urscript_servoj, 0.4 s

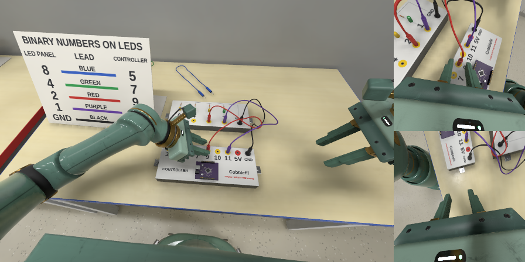R joints 67 80 -42 136 138 -104 -2, 367 -262 184, 0 35 -94, 100 0 0, 40. L joints 44 33 -52 127 77 -81 16, 420 5 62, 18 -68 -71, -97 -25 0, 28. Torso joints 215. Base. Head 5 56. Camera 193 6 485, 56 5 -83, 9 -100 0
servoj([1.1651, 1.3895, -0.7244, 2.3784, 2.4163, -1.8124, -0.0348]) # right
rq_move(162) # right
servoj([0.7744, 0.5722, -0.9027, 2.2167, 1.3462, -1.4197, 0.2814]) # left
rq_move(190) # left
set_torso([0.215])
set_base([0.000, 0.000, 0.0000])
set_head([0.0864, 0.9769])

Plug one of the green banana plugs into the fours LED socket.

servoj([0.8064, 0.7626, -0.8151, 2.3619, 1.5140, -1.4148, 0.3029]) # left
set_base([0.000, 0.000, -0.0001])
